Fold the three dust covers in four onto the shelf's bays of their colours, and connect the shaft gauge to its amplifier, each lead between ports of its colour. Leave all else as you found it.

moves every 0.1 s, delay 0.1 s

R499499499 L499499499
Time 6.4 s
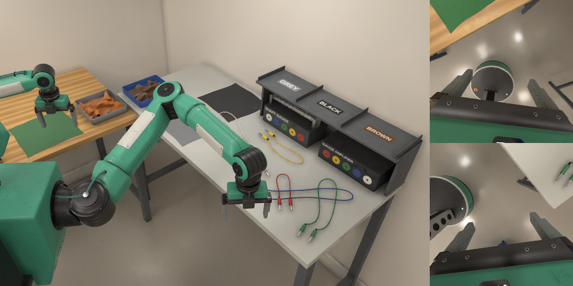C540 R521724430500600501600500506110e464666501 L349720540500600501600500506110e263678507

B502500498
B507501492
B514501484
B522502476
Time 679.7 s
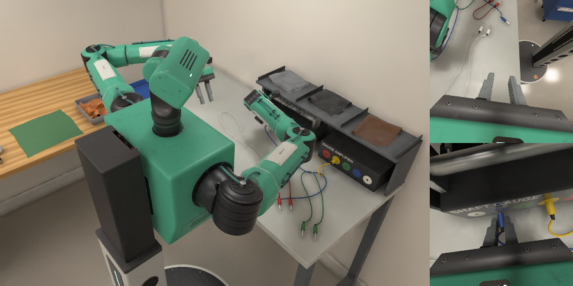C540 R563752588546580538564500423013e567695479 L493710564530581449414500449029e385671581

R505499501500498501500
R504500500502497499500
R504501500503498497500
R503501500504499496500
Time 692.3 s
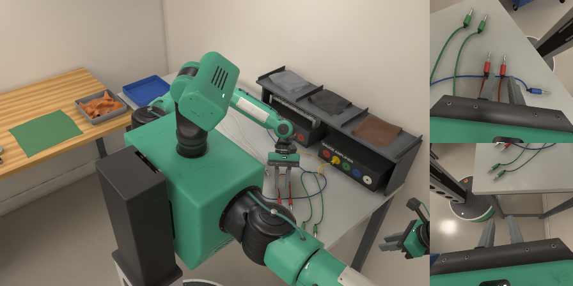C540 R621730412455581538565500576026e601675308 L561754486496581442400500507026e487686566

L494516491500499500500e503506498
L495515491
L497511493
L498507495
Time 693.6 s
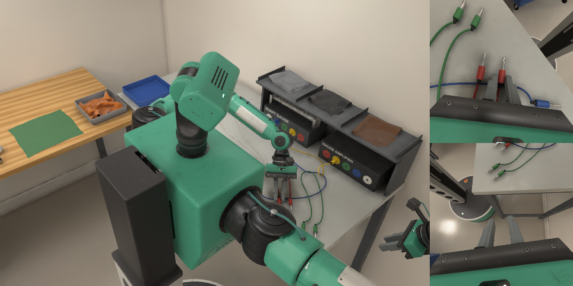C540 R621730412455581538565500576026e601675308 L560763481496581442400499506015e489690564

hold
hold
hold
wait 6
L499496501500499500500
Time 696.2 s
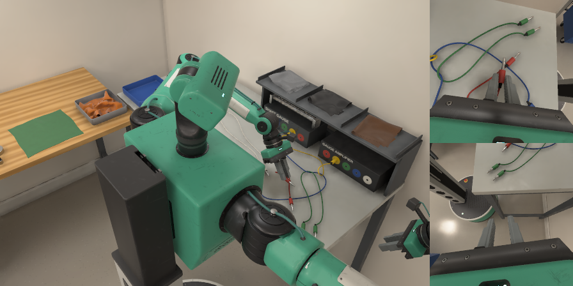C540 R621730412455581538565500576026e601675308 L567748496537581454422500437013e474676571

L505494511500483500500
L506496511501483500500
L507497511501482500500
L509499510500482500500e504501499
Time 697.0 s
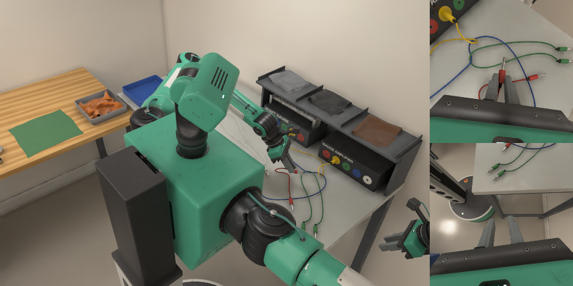C540 R621730412455581538565500576026e601676308 L575747505554581478463500407013e474674571

L512502510500482499500e510511497
L512502510500482500500e512511496
L511502510500482500500e513512495
L511501511501482500500e514509495
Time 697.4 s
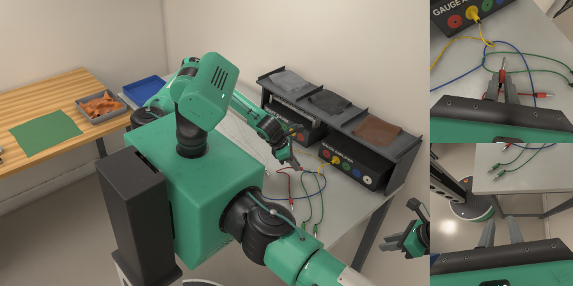C540 R621730412455581538565500576026e601675308 L581748510558581493489500401013e478679570

L510501511501483500500
L510501510500483500500
L511502510500482500500
L511502511500482500500
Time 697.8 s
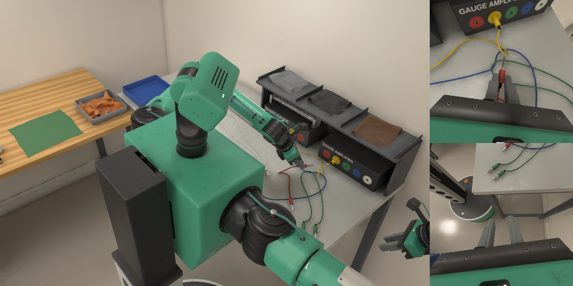C540 R621730412455581538565500576026e601675308 L585749514558581508514500401013e483682568

L511502511500482499500
L513502512501483499500
L515504513501483500500e522505489
L517505515501482500500e523504488
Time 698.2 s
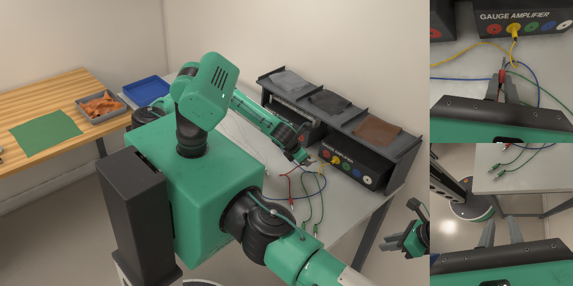C540 R621730412455581538565500576026e601675308 L591750519554581523539500408013e490686565

L518505517501482499500
L517505516500485499500
L516503514500489499500
L513502511501493499500
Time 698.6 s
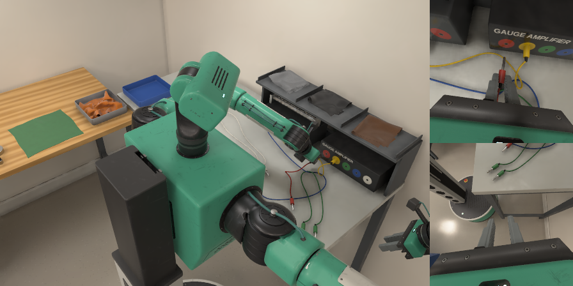C540 R621730412455581538565500576026e601675308 L599753526547581536560500420013e498689560

L510500509
L506499506
L503498504
L501499502
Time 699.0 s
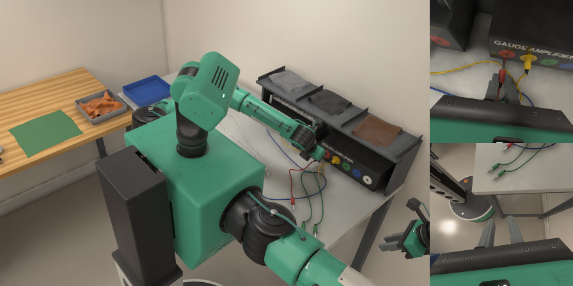C540 R621730412455581538565500576026e601675308 L603753529546580538563501423013e501690558

hold
hold
hold
hold
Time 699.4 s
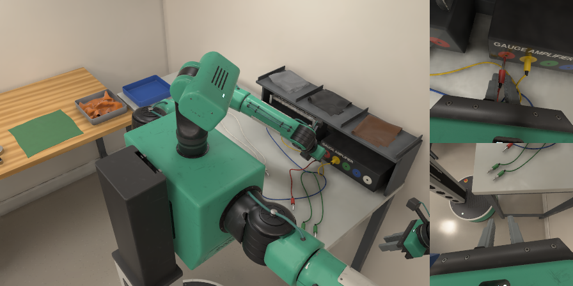C540 R621730412455581538565500576026e601675308 L604753529546580538563501422013e502690558

hold
hold
hold
hold
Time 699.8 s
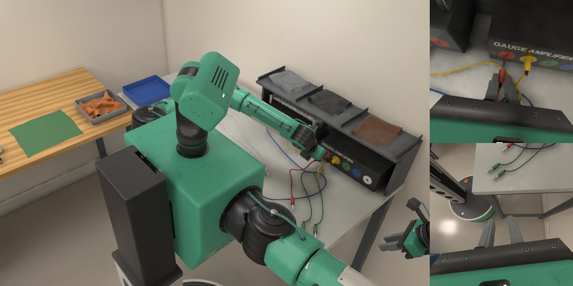C540 R621730412455581538565500576026e601675308 L604753529546580538563501422013e502690558

hold
hold
hold
L500499500
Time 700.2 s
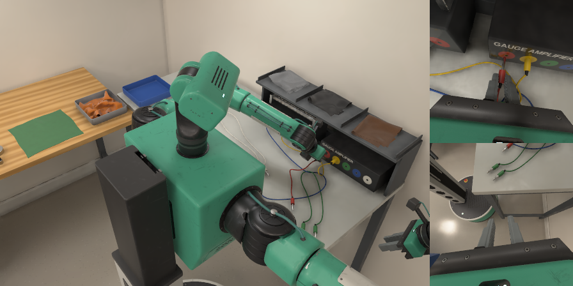C540 R621730412455581538565500576026e601675308 L604753529546580538563501422013e502690558

L501499500
L502500500
L502500501
hold
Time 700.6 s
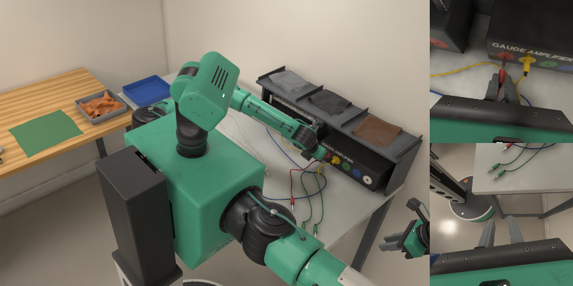C540 R621730412455581538565500576026e601675308 L605754529546580538563501422013e502690557

hold
L499499500
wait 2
L499499500
L500499500
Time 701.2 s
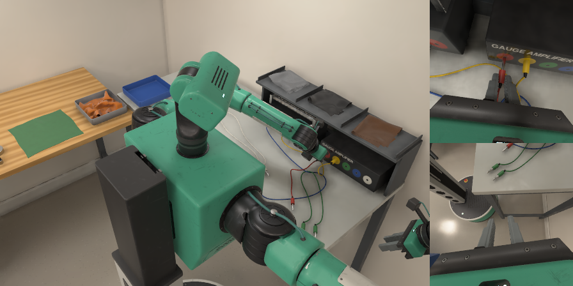C540 R621730412455581538565500576026e601675308 L605754530546580538563501422013e502690557

L501500501
L502500502
L502499503499500500500e504498498
L502499502e504498498
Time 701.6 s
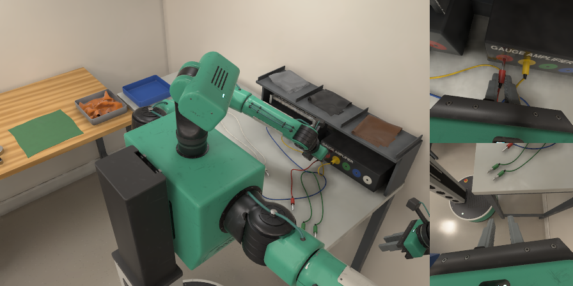C540 R621730412455581538565500576026e601675308 L606754530546580538563501422013e503691557

L502499502e503500498
L501499502e503500498
L501499502
L502499503
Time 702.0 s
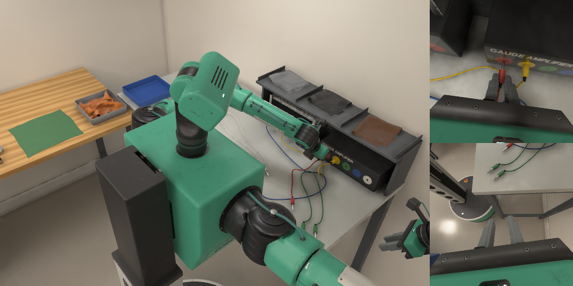C540 R621730412455581538565500576026e601675308 L607754531546580538563500423013e503690557

hold
hold
hold
L502499503499500501500
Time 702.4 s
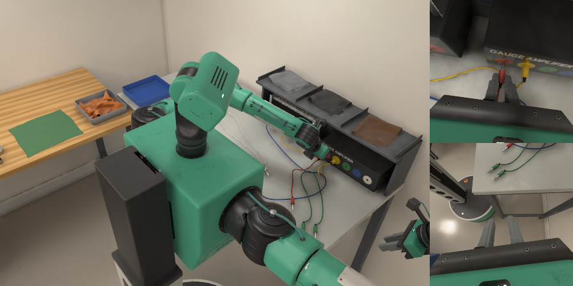C540 R621730412455581538565500576026e601675308 L607754531546581538563500423013e504690556

L503498503498501502500
L503498504
L503499504500500500500
L502500503
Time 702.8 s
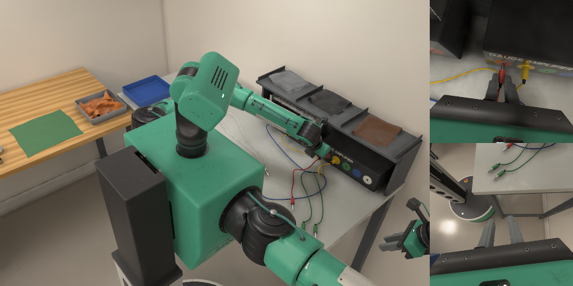C540 R621730412455581538565500576026e601675308 L608753532544582536563500422013e504689556

L502500503501500499500
L503500504500500500500
L504500505499500501500
L504500505500498499500
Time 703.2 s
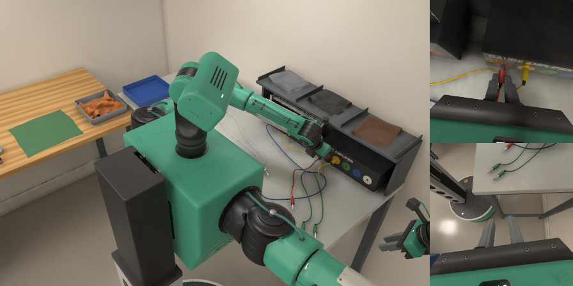C540 R621730411455581538565500576026e601675308 L609753532543583535563501422013e505689556

L504500504501497497500
L503501504503498496500
L503501504503499496500
L503501504503501496500
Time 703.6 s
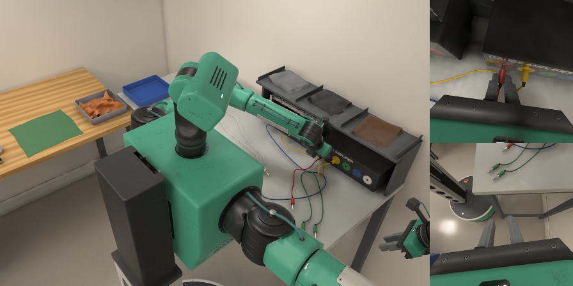C540 R621730412455581538565500576026e601675308 L609753532544582538565501424013e505690555

L503502505502503496500
L503501505501504498500
L503501505500503500500
L503501505499502501500
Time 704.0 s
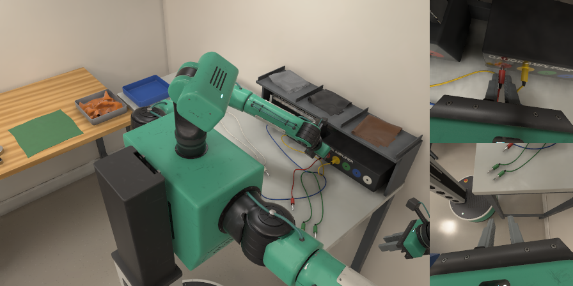C540 R621730411455581538565500576026e601675308 L609753532547581537562500421013e504690556

L503500505498501502500
L503500504499499502500
L504500504500497501500
L504500504501496499500
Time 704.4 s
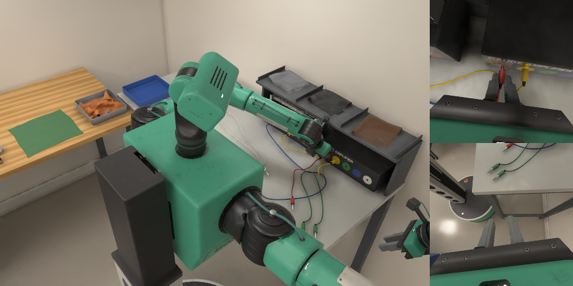C540 R621730412455581538565500576026e601675308 L609753533543584534562501421013e504689556

L504500504501496497500
L504501504503498495500e503500498
L504501504504499495500
L503501504503501495500
